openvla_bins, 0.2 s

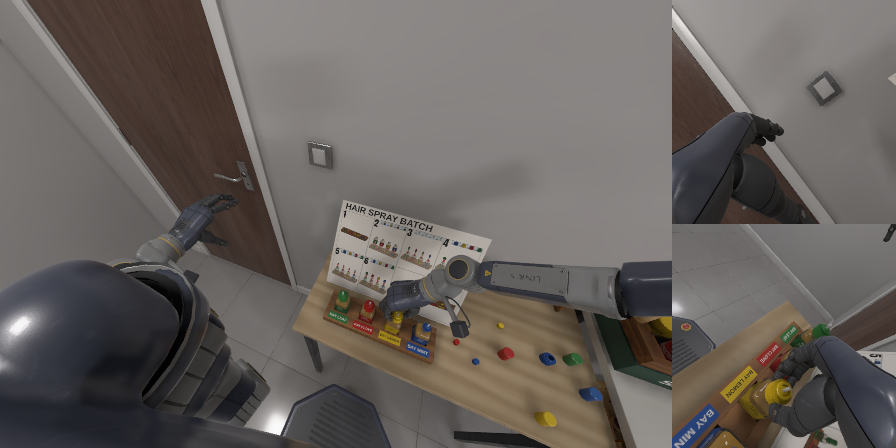R 169 252 618, 4 69 72, -99 -6 11, 21, tips 14 27 124, 24 64 126, 6 63 125, -10 40 62, -21 40 56. L -286 -5 596, 27 -1 96, -27 96 9, 96, tips 15 12 123, 21 -106 124, 4 -106 125, -13 -107 122, -28 -104 102. Base. Camera 732, 0 -67 -74

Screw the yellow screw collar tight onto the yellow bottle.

128 128 128 129 180 188 17 128 128 128 128 128 128 128 128 128 128 128 127 128 128 127 128 128 128 128 128 128 255 128 128 128 128 128 128 128 128 128 128 128 128 128 128 128 128 128 128
